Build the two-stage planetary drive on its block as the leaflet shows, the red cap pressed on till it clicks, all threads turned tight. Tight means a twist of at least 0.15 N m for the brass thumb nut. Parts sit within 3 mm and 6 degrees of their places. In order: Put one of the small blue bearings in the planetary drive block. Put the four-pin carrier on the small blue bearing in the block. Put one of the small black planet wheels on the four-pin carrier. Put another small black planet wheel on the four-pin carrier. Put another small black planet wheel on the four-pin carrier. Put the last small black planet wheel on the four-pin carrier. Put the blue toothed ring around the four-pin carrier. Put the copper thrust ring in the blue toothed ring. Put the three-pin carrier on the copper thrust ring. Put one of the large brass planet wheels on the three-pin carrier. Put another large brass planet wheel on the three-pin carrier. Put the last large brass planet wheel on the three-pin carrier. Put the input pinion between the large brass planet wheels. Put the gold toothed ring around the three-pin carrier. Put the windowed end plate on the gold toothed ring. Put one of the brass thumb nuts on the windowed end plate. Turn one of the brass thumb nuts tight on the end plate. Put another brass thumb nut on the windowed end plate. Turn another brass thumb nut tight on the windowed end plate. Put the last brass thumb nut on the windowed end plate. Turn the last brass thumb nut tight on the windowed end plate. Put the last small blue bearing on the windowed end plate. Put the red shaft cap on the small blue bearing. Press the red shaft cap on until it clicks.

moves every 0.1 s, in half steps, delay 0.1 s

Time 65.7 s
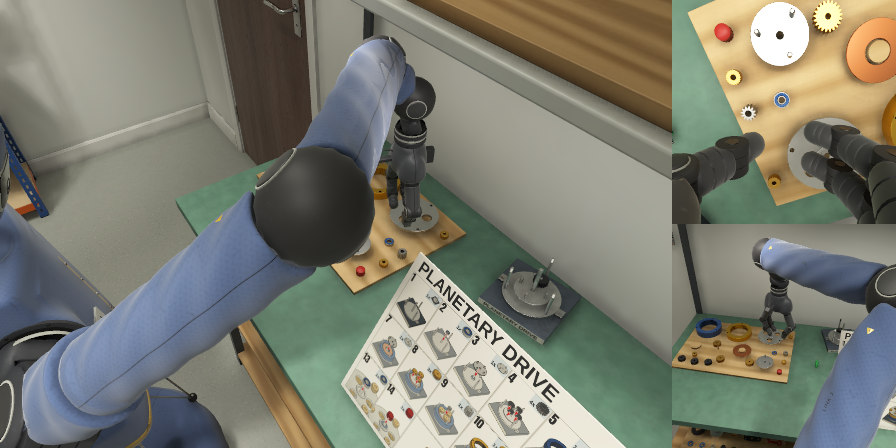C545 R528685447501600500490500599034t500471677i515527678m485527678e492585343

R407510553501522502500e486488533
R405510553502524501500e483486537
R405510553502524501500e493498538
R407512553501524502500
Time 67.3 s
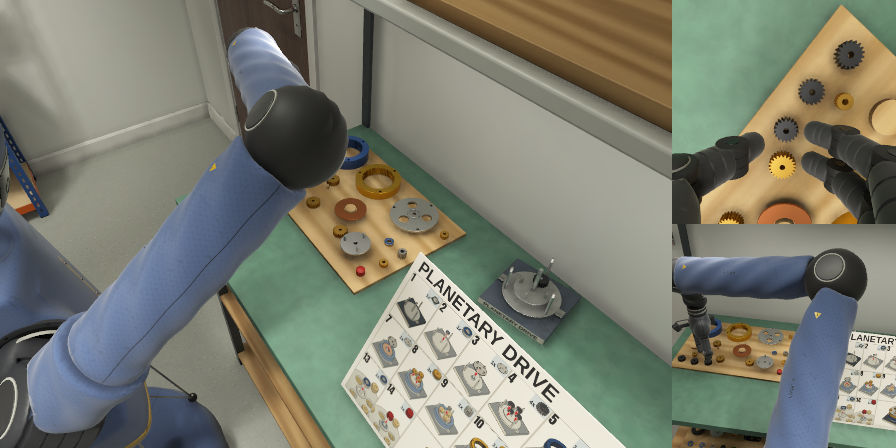C545 R472693479500600500539500592034t500471677i515527678m485527678e487586370

hold
R498500499
hold
hold
hold
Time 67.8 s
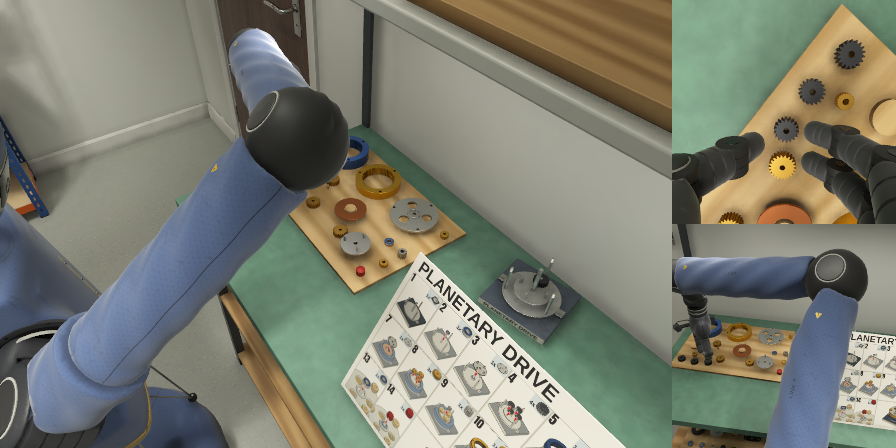C545 R472693479499600500539500592034t500471677i515527678m485527678e487586370

R498514499
R498530499
R500542500
R498542499
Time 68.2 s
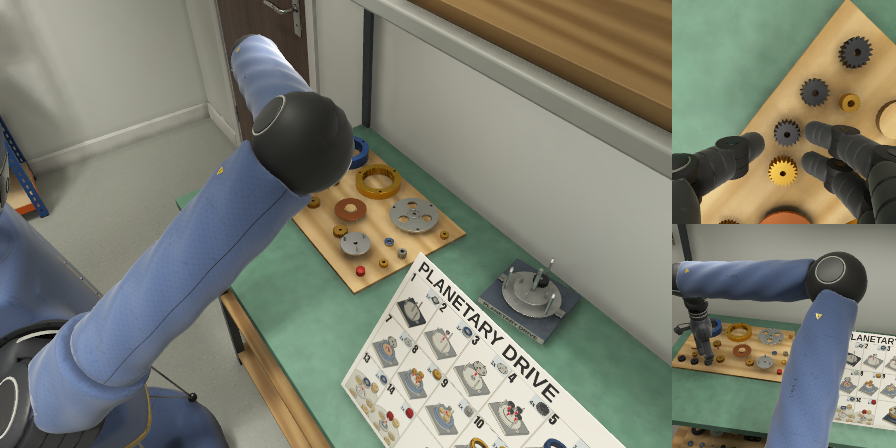C545 R472699478499600500539500592034t500471677i515527678m485527678e489589371

R496534499
R496522501
R498510501
hold
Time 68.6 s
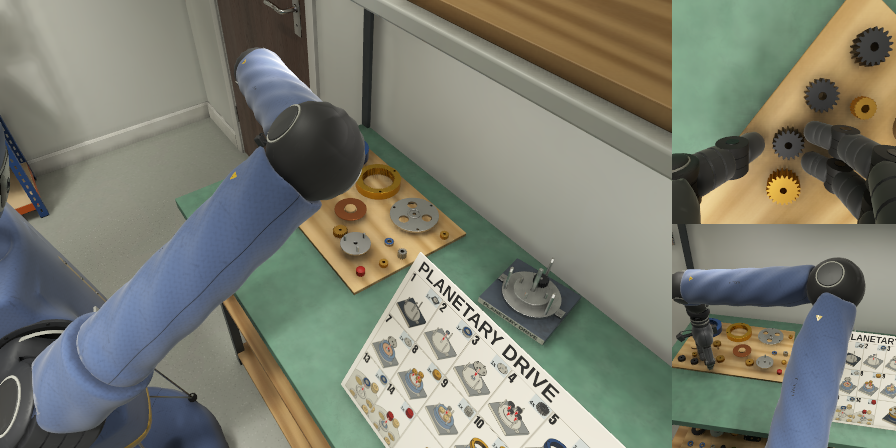C545 R472703478500600500539500592034t500471676i515527678m485527678e491592372

hold
R497502503t500505500i500496500m500496500
R497498503e497498503
R497498503i500496500m500496500
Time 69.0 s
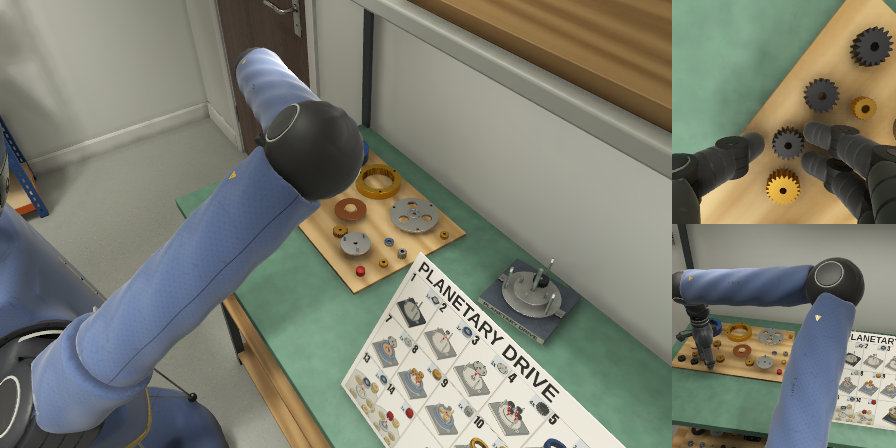C545 R472703478499600499539501592030t500473677i515525678m485525678e491592373

Rt500505500i500496500m500496500
Rt500505500i500496500m500496500
Rt500505500i500496500m500496500
Rt500506499i500496500m500496500
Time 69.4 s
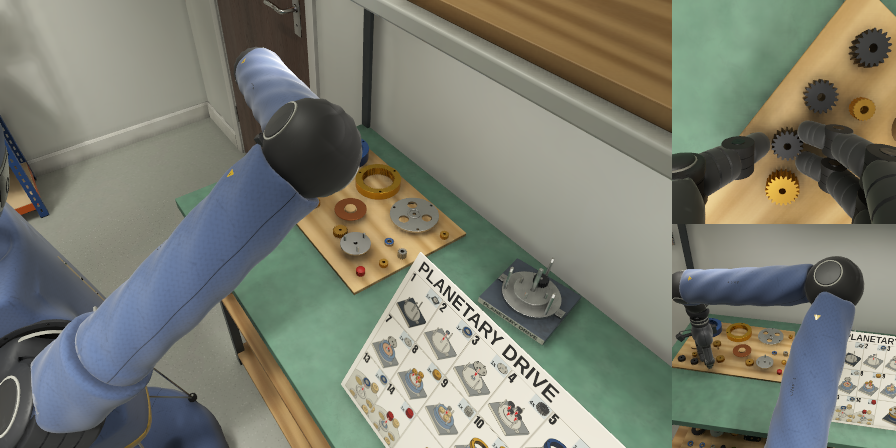C545 R472703479499600500539500592021t500477677i515520678m485521678e491591373

Rt500506499i500496500m500496500
Rt500502500i500496500m500496500
Rt500503499i500499499m500499499
Rt500508497i500495498m500495498
Rt500513495i500492497m500492497
Rt500514495i500491497m500491497
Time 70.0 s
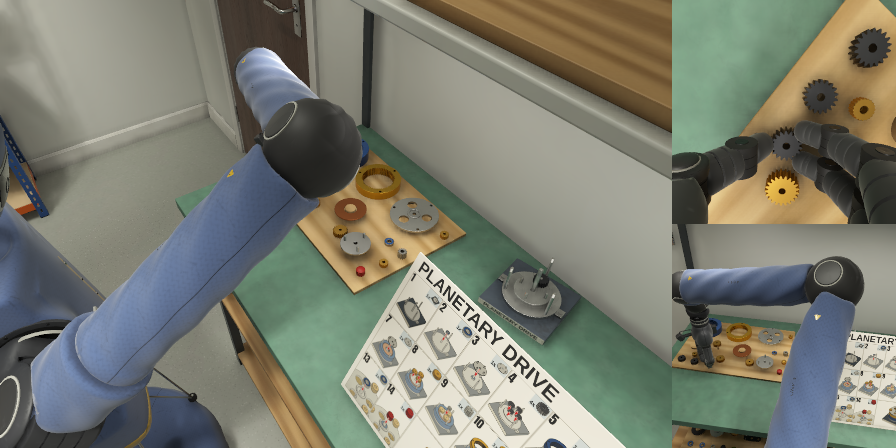C545 R472703479499600500539500592016t500480676i515518678m485518678e491591373

Rt500513495i500490497m500491497
hold
R498496501m500491497
R498490501
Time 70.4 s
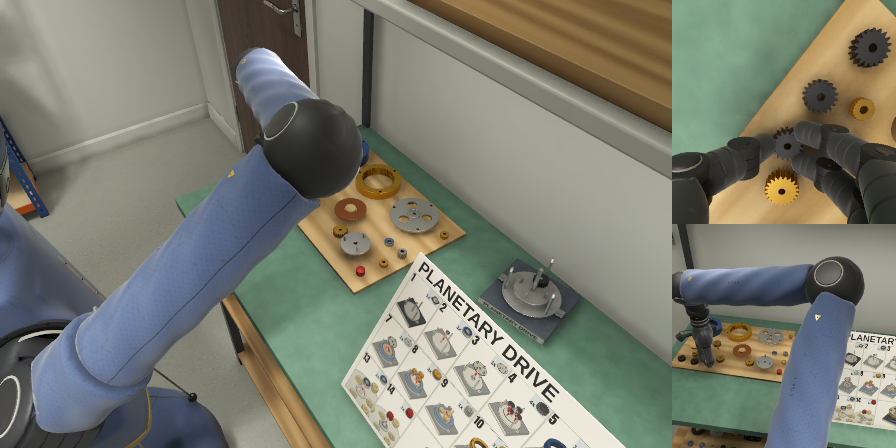C545 R472703479499600500539500592014t500481676i515518678m485518677e491591372

R498482501
R501476498
R516470488
R539466476
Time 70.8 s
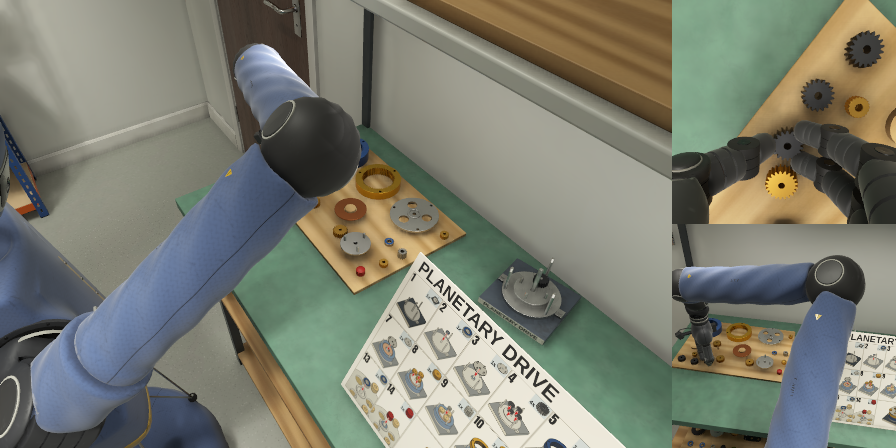C545 R472700478500600500538500592014t500481676i515518678m485517677e490590370

R564470461e504488451
R583478448
R591482442499498498500
R593482442e513500443
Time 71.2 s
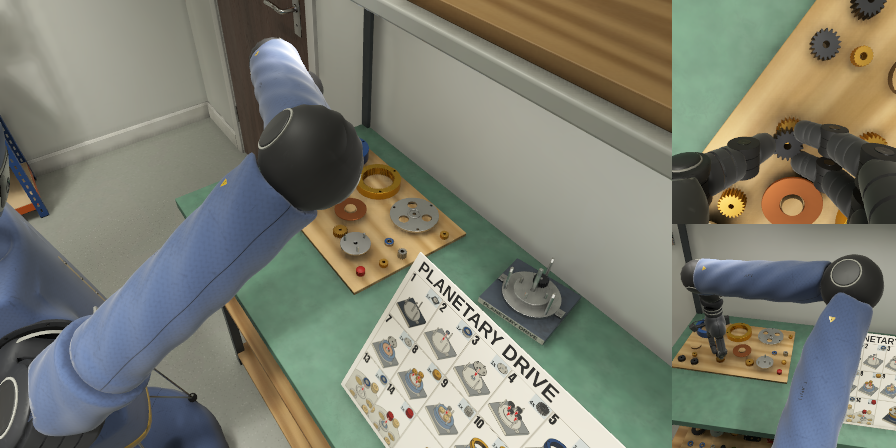C545 R487695469499600500538500592014t500481676i515518678m485517677e492588358

R590482444e508498446
R591482442498498499500e507498448
R591482442e506500452
R591482442e507500456
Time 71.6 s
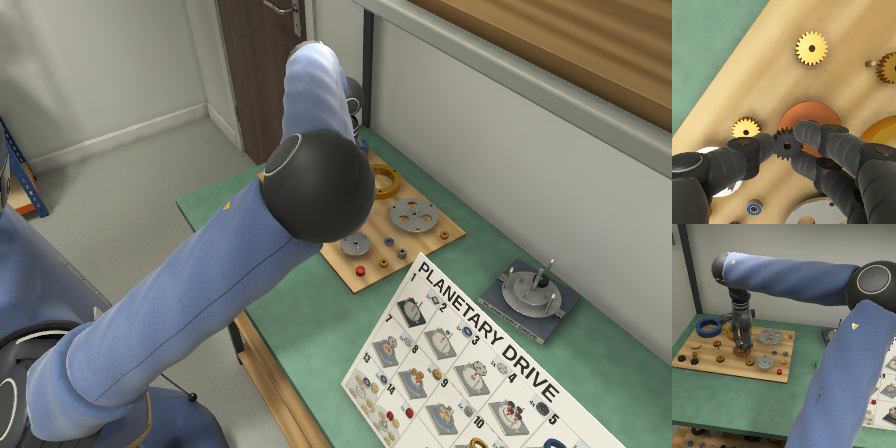C545 R507691457499600500537500593014t500481676i515518678m485517677e494587347

R591482442499498498500i500489496e506502460
R591480442e505500464
R590482444499498498500e503502470
R590482444e502502473
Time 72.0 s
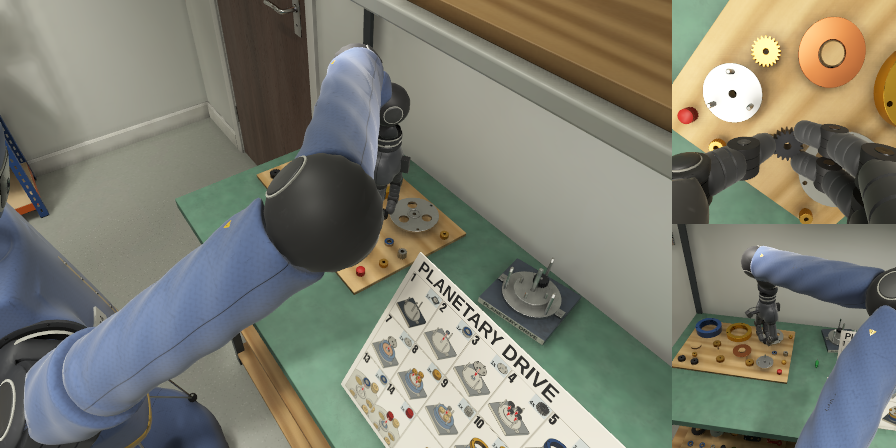C545 R526688445499600500536500593014t500481676i515518678m485517677e494587338

R590482444e502504480
R591480442499498498500e503504484
R591480442e503504489
R591480442499498498500e504504495
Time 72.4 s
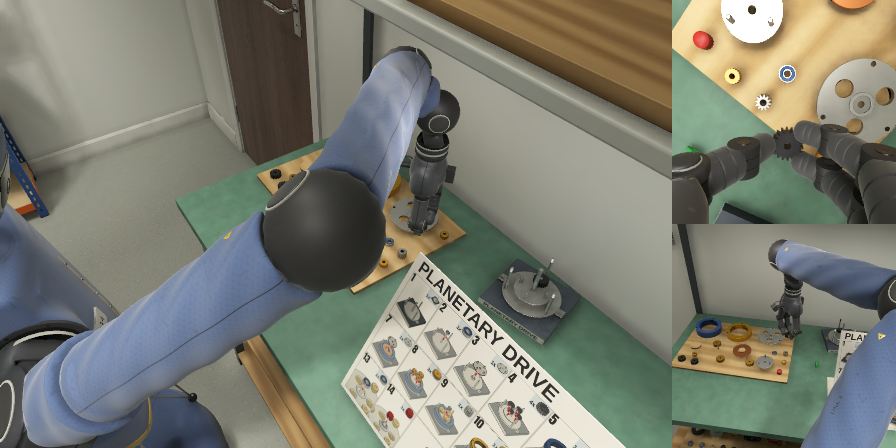C545 R546685432499600500535500594014t500481676i515518678m485517677e495588334

R590480444e506506502
R590482444499498498500e506508506
R591482442e507508512
R591480442499498498500e508510521
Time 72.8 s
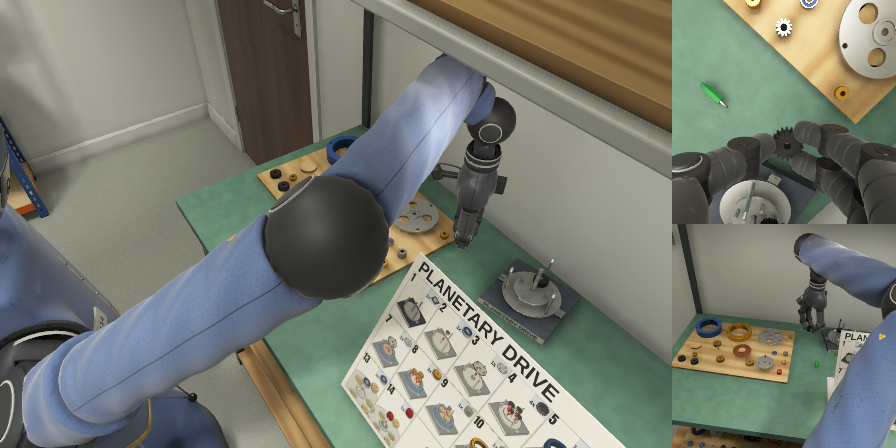C545 R566682420499600500533500594014t500481676i515518678m485517677e495588334

R590480444e510512528
R585482448e513516533
R565486459e512514531
R542490473499498498500
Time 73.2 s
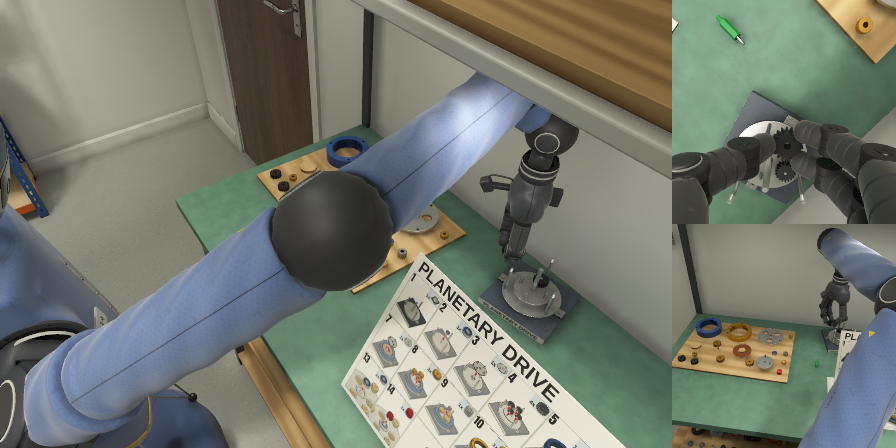C545 R585679409499600501533500594014t500481676i515518678m485517677e497590339

R519492487
hold
hold
hold
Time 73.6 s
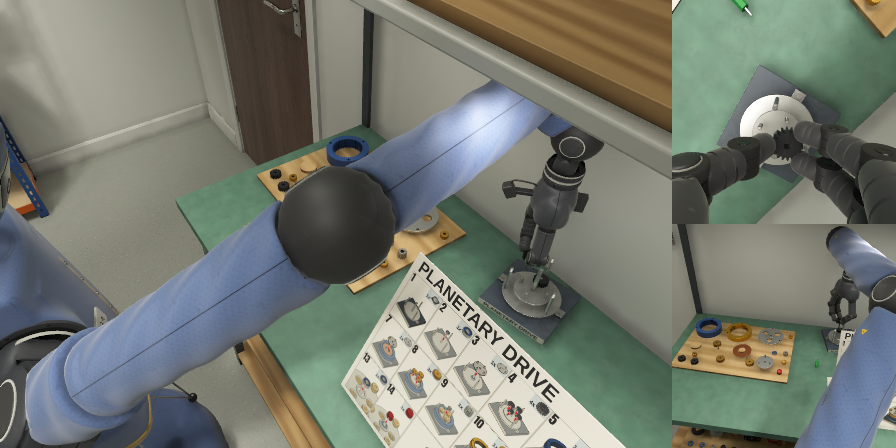C545 R589678406500600500532500595014t500481676i515518678m485517677e497591340

hold
R498510501500504500500
R498526501500508500500
R498542501
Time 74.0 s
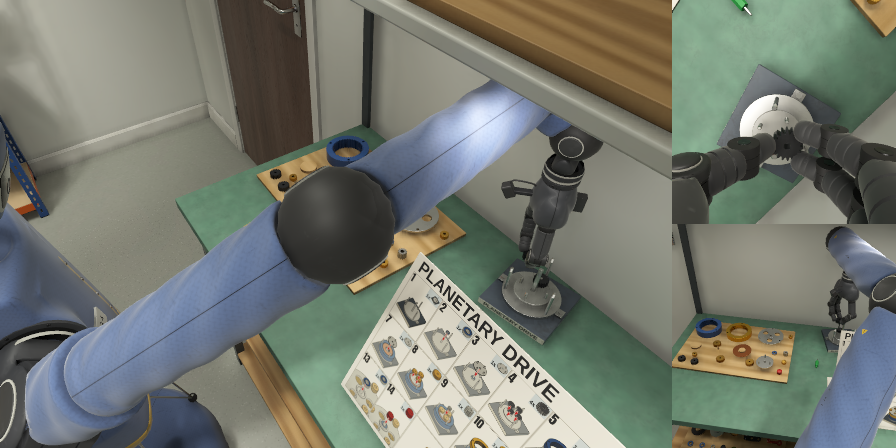C545 R589680406500600500534500594014t500481676i515518678m485517677e498592339

R498548501
R498546501
R498538501
R496520501
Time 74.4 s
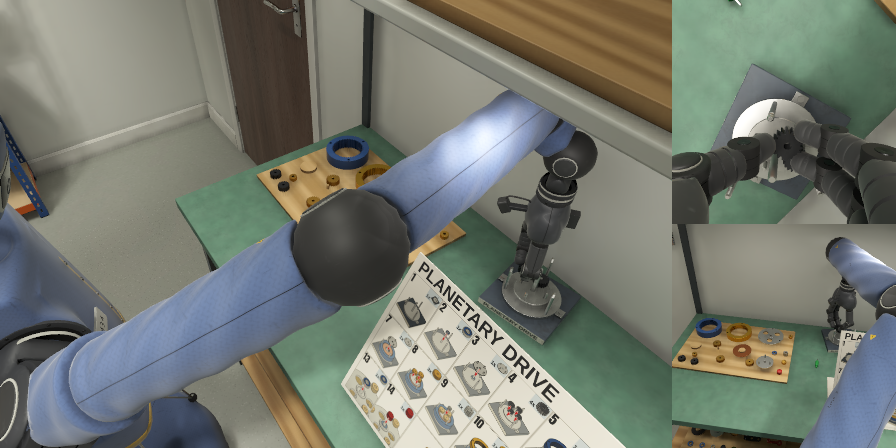C545 R589690406500600500535500594014t500481676i515518678m485517677e502597335

hold
hold
R498496501
R498500501
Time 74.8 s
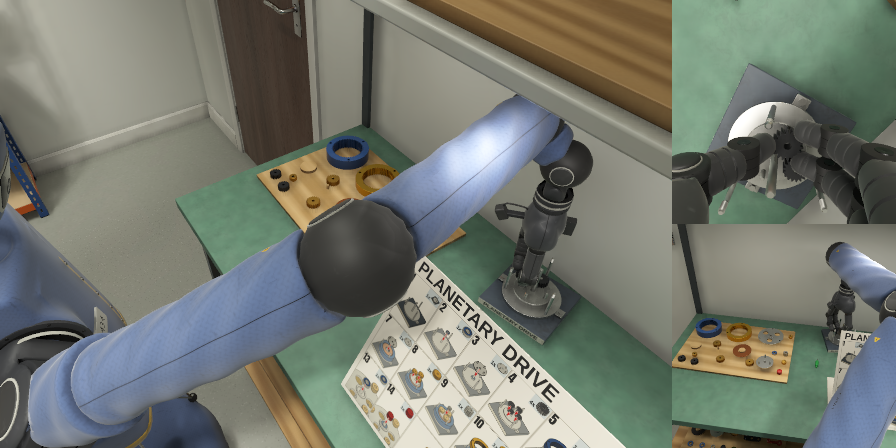C545 R589692406500600500535500594014t500481676i515518678m485517677e502597335

R498510501
R498520501e510514503
R498522499e510514503
R498516499
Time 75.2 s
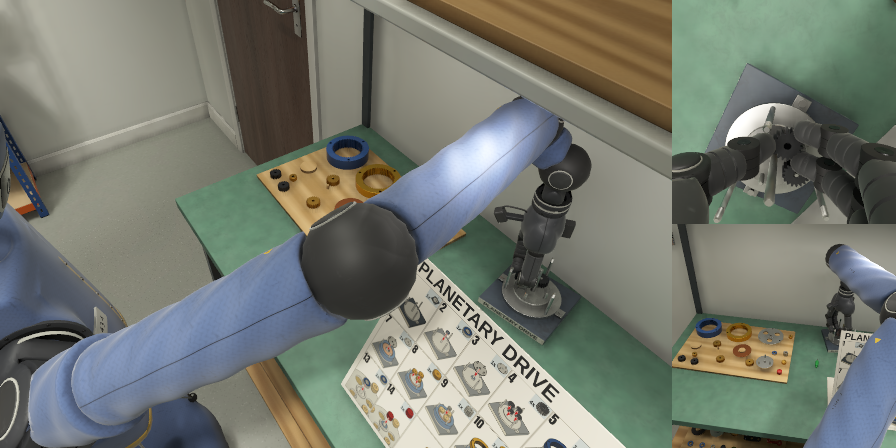C545 R589695406500600500535500594014t500481676i515518678m485517677e503599334

R498506499
hold
Rt500511496i500488495
hold
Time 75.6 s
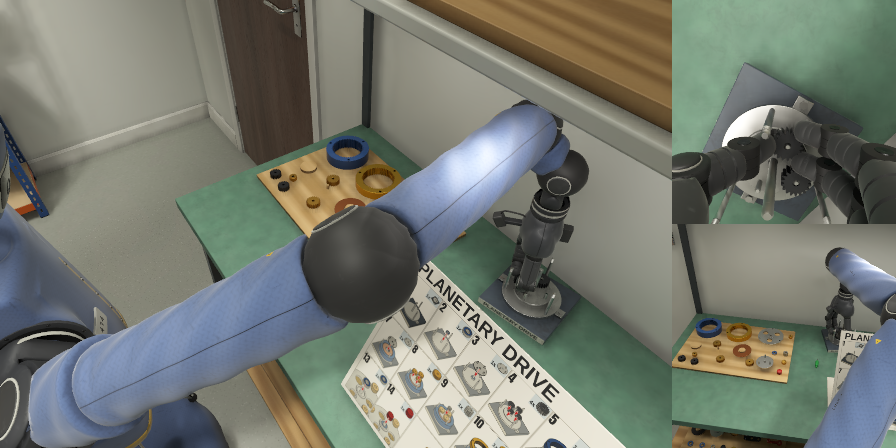C545 R589697406500600500535500594014t500481676i515518678m485517677e504599334

Rt500508497i500491497m500494498
Rt500503499i500497499m500498499
R498498499t500499500i500501500m500501500
Rt500499500i500502500
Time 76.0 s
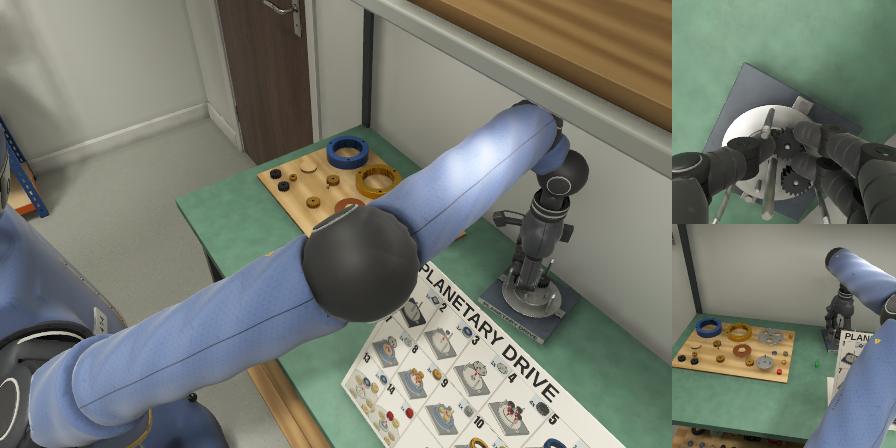C545 R589697406500600500535500594015t500481676i515518678m485518677e503599334

R498496499i500501500m500501500
R498480499
R498460501
R496436501i500499500
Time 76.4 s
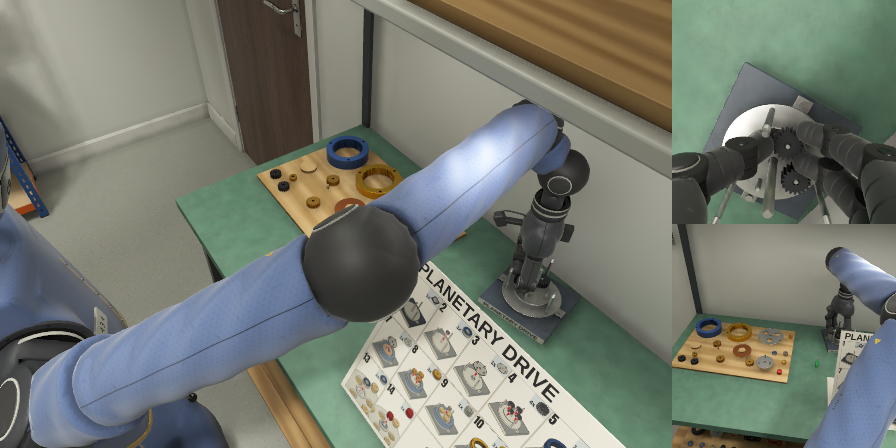C545 R589695406500600500535500594018t500479676i515520678m485519678e502598335

R496426501i500499500
R498432501t500499500i500501500m500501500e483478535
R498448501i500501500e486482533
R498470501
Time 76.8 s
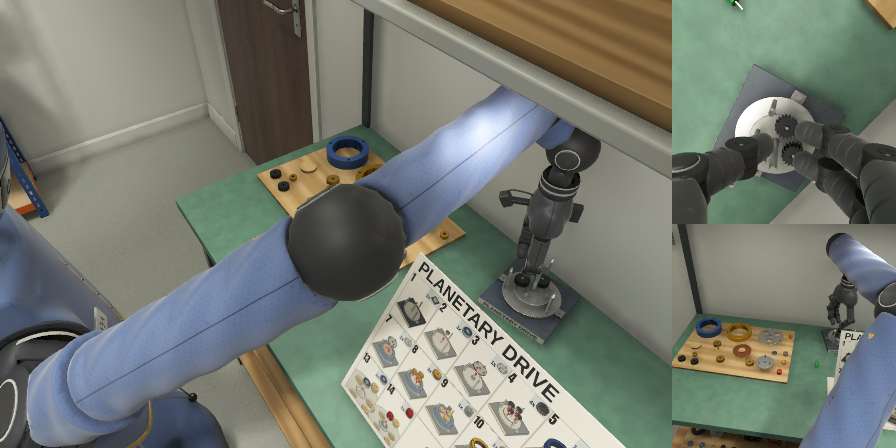C545 R589681406500600500535500594018t500479676i515520678m485520678e498592339

hold
hold
hold
R483498509500496500500t500495500i500505500m500505500
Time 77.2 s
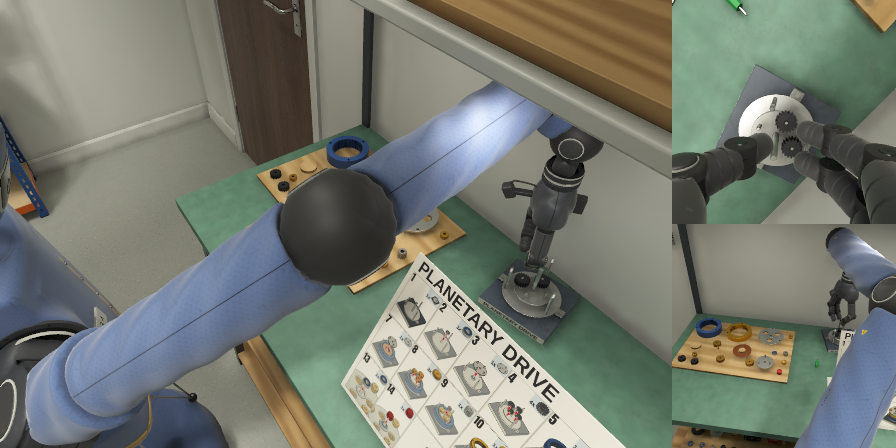C545 R589679406500600500535500594019t500479676i515520678m485520678e498591340

R467500519500488500500t500493500i500507500m500507500
R446502534500478500500
R430504546500470500500
R421506553500466500500
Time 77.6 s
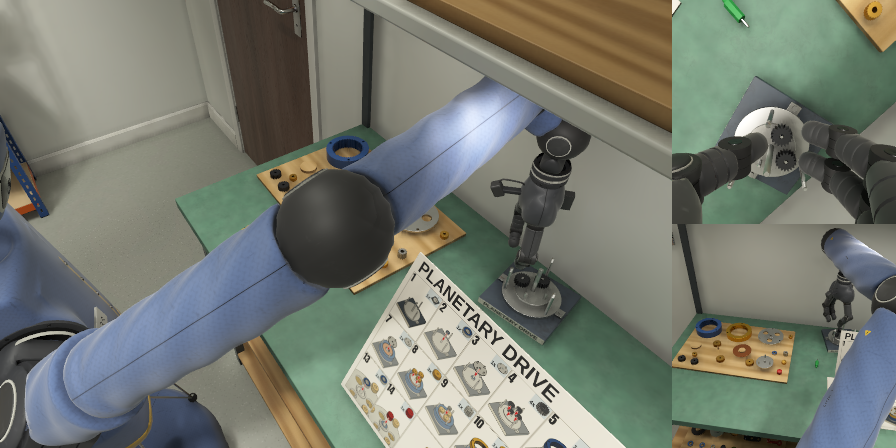C545 R582680411500600500524500597032t500472676i515527678m485526678e496589337

R418506557500466500500e488484498
R416504556500466500500e487484502
R416504556500464500500e488488505
R417508554501464502500e492492506
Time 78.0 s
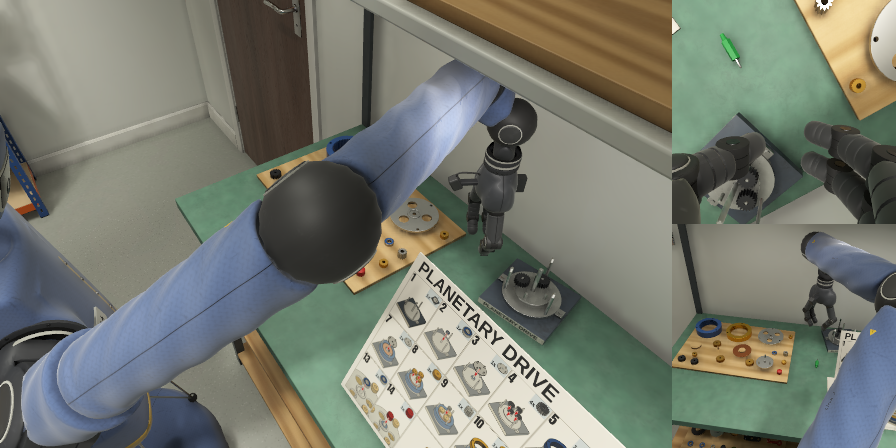C545 R565682423501600499499501600033t500472676i515527678m485527678e492585337

R419506555501466502500e491492508
R417504554501466502500e492492512
R417506554500466500500e491492516
R419506555500466500500e492492519
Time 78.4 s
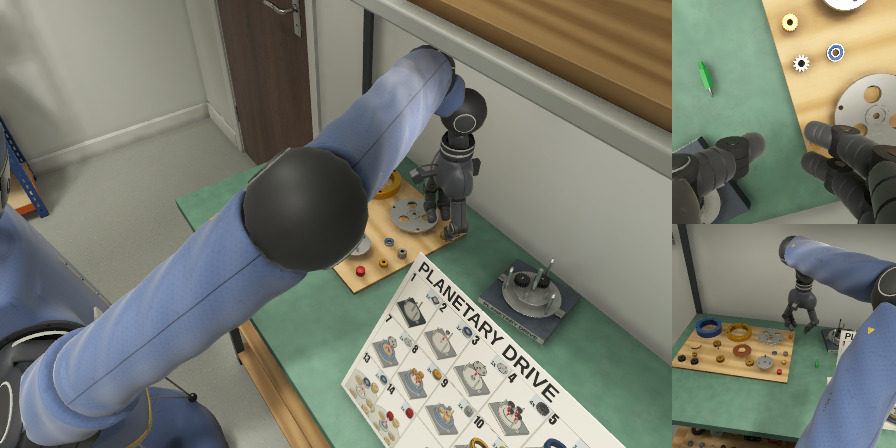C545 R548684434500600500474500597033t500472676i515527678m485527678e489582339

R419508555501464502500e494494521
R417506554501464502500e493494523
R417506554502466501500e490494526
R416506556502466501500
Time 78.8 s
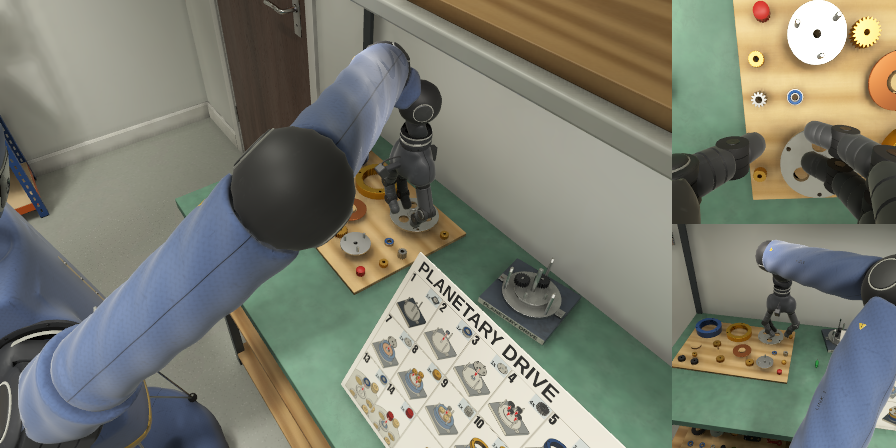C545 R531686445500600500450501587033t500472676i515527678m485527678e486579344

R416506556499466502500
R417506554499464502500
R416506556502464501500e487492536
R419506553502466501500e485492537
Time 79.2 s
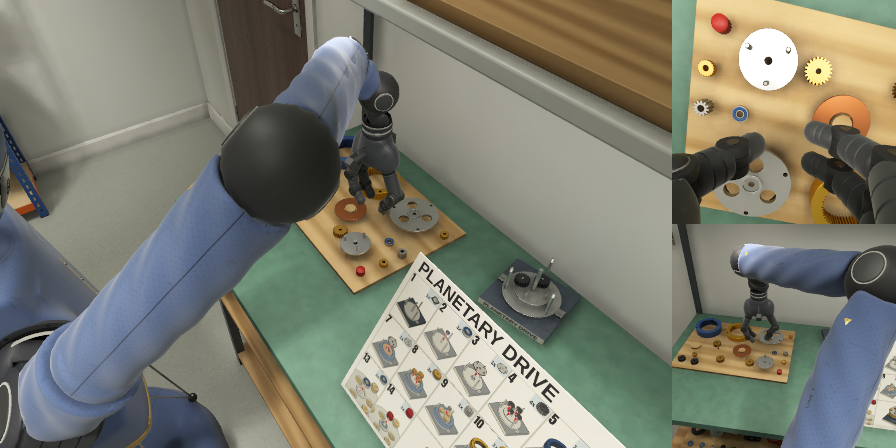C545 R514688457500600499430501571033t500472676i515527678m485527678e483577351

R417506554502466501500e485494542
R417508554499466502500e487496544
R419506555499464502500e484496547
R419506555500464500500e482498547
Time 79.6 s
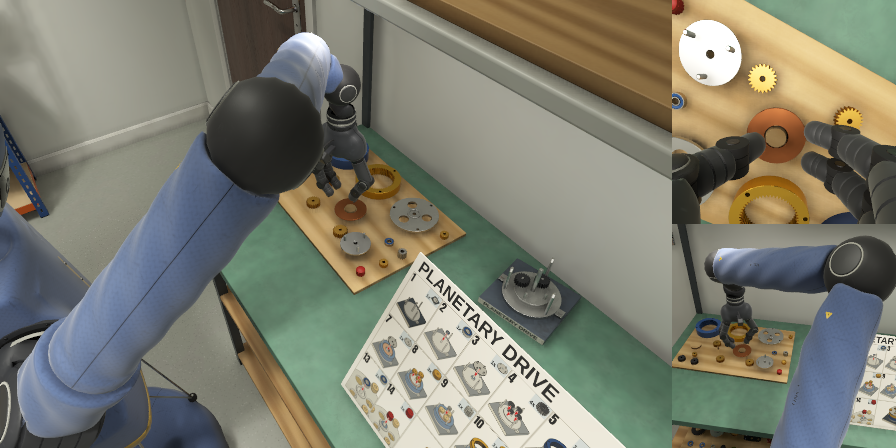C545 R497689468500600499414500551033t500472676i515527678m485527678e478575361

R417506554502466501500e480498546
R417506554502466501500e479498548
R419506555502466501500e479498550
R419508555502466501500e476500551
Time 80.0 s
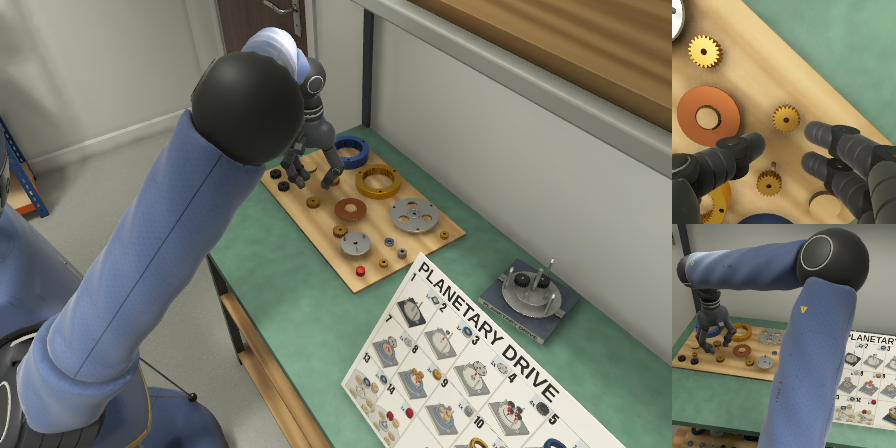C545 R480691479501600500404501528033t500472676i515527678m485527678e472573371

R422506550500468500500
R438504538499474502500
R458502527501482502500
R481500513502492501500
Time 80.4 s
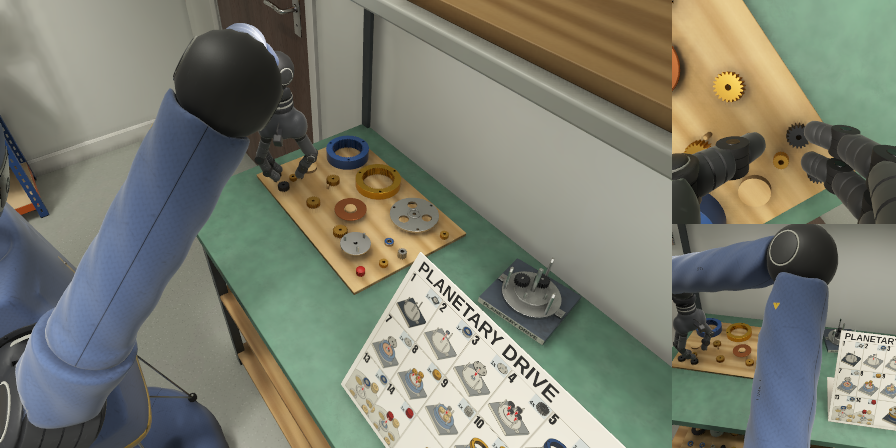C545 R466693488500600499400500507033t500472676i515527678m485527678e467573380

hold
hold
R498498501
hold
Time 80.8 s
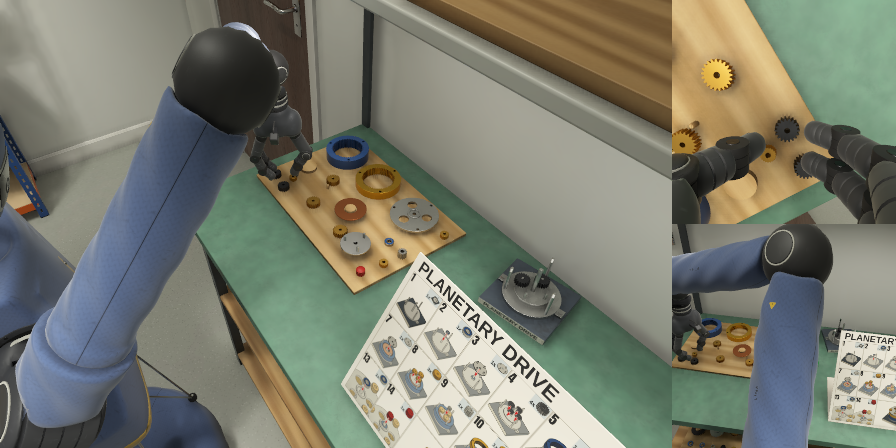C545 R464693490500600500400500505033t500472676i515527678m485527678e467573380

hold
R498508501500490500500
R498522501500482500500
R498538501500484500500
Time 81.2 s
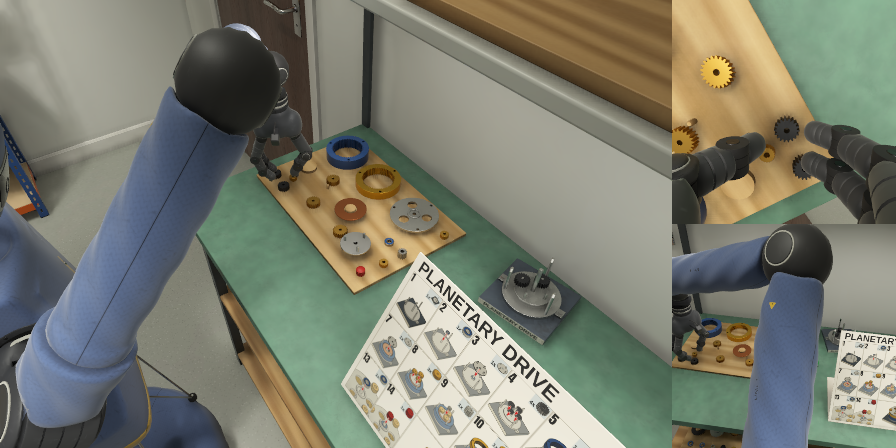C545 R464695490500600500400500498033t500472676i515527678m485527678e468574381

R498546499500492500500e514518517
R498540499
R496528499
hold
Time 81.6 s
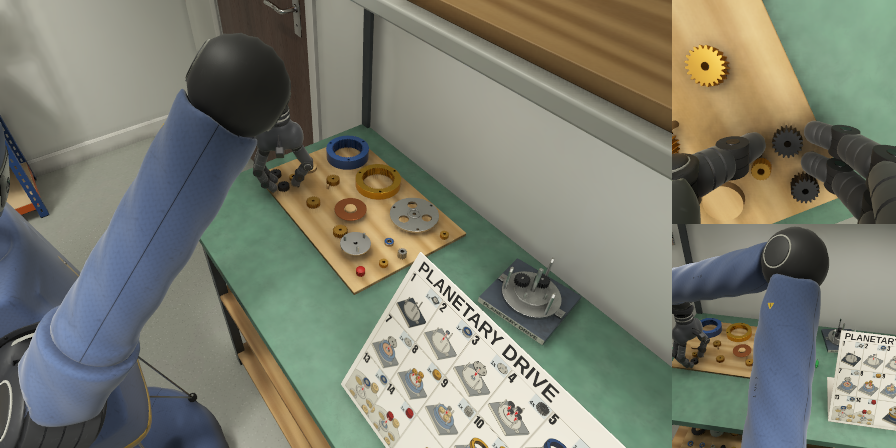C545 R464704490500600500400500495033t500472676i515527678m485527678e470577383

R498502501
Rt500499501
hold
Rt500503501i500497501m500497501
R498500501t500504500i500496500m500496500
Rt500505500m500496500
R498500501t500506500i500494500m500495500
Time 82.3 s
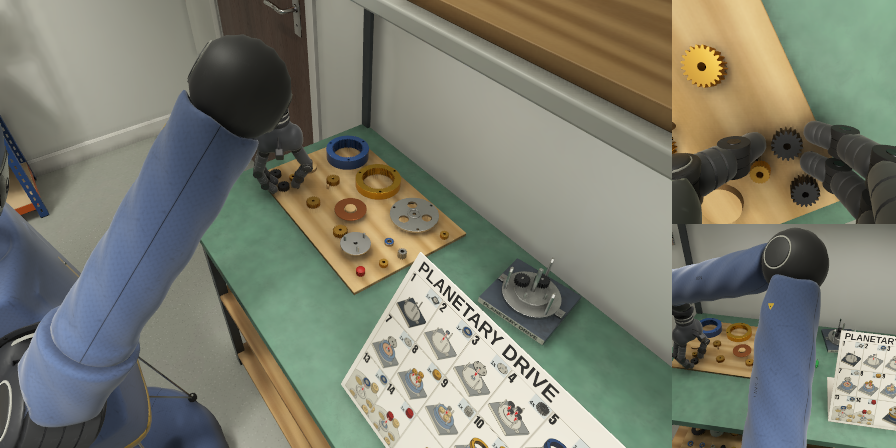C545 R464703490500600500400500495029t500473677i515526678m485525678e470577383

Rm500495500
Rt500506500i500495500m500495500
Rt500506500i500495500m500495500
Rt500506499i500495500m500495500
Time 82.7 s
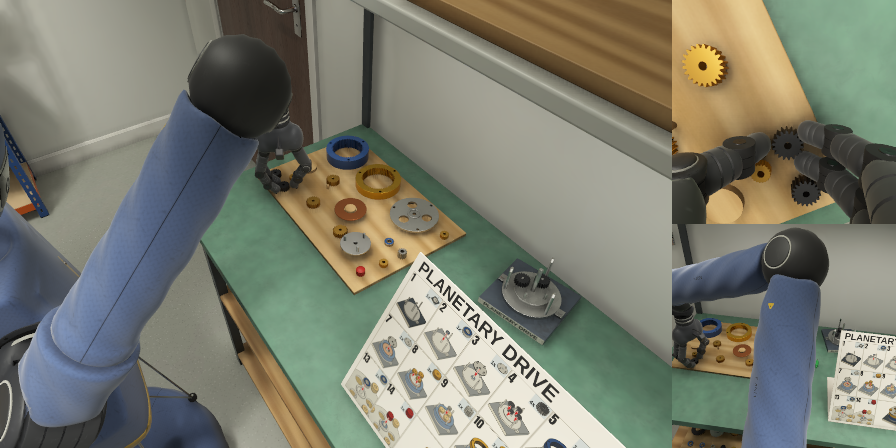C545 R464703490500600500400500495020t500478677i515520678m485519678e470577383

Rt500502499i500499500m500495500
Rt500505498i500498499m500498499
Rt500510496i500494497m500495497
Rt500515494i500490496m500492496
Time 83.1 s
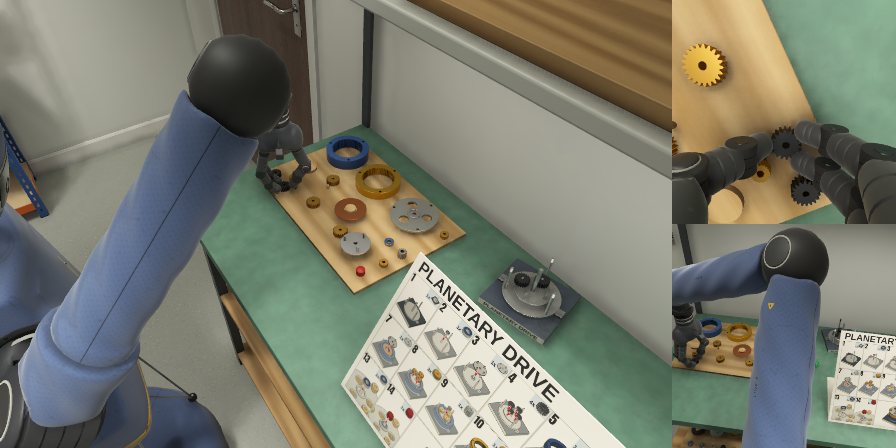C545 R464703490500600500400500495017t500478677i515518678m485517678e470577383

Rt500515494m500491496
hold
hold
R498494499
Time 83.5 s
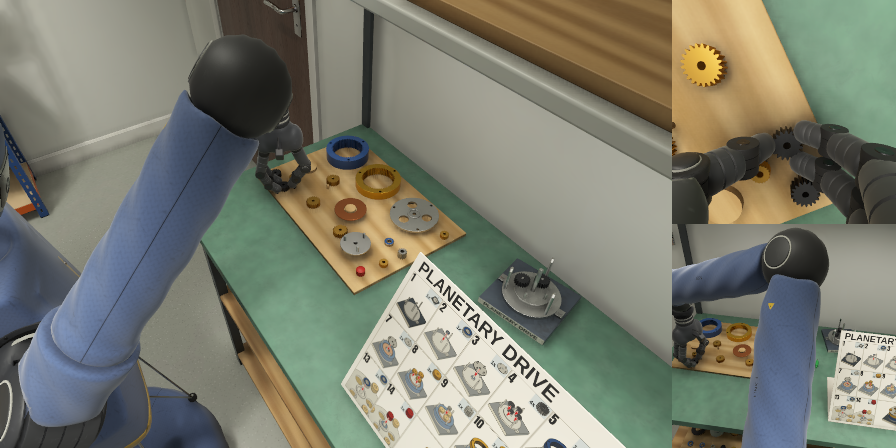C545 R464704490500600500400500495014t500480676i515518678m485516677e470577383

R498490499t500513495i500490496
R498482499
R502474499
R519468485
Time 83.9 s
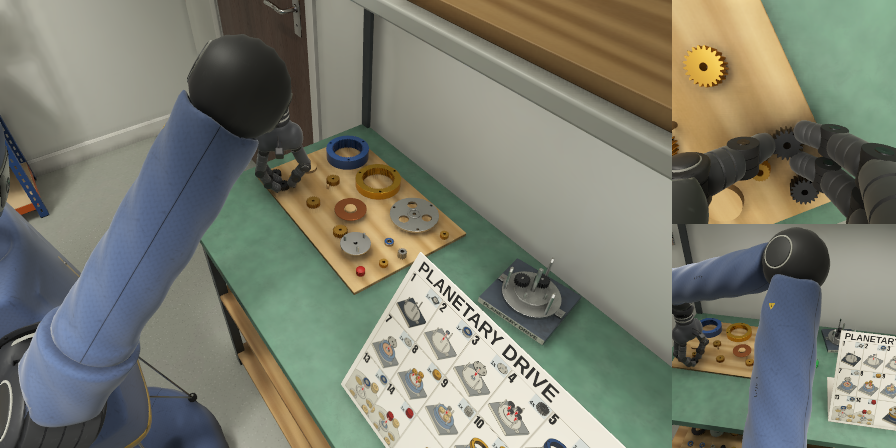C545 R464701490500600500400500495014t500481676i515518678m485516677e469576382

R541468469500498500500
R566472449e511486449
R581480439e513488443
R589482433
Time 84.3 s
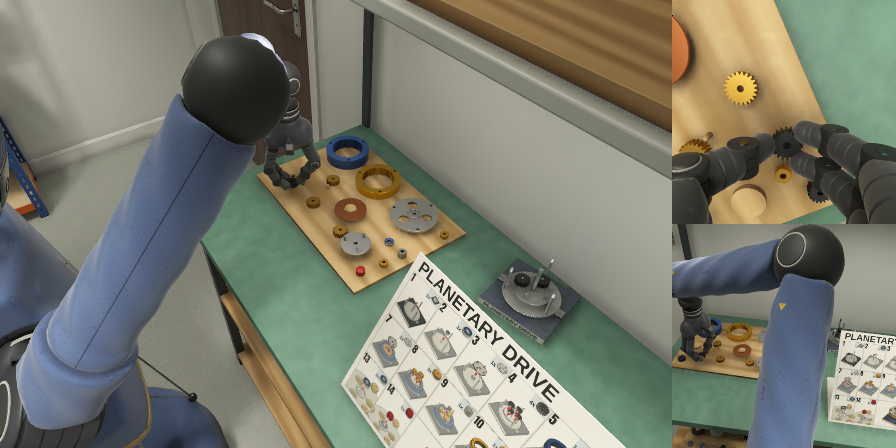C545 R475696482500600500400500494014t500481676i515518678m485516677e471572371

R589484433498498499500
R589482433
R589482435e534514443
R589482433e541522441
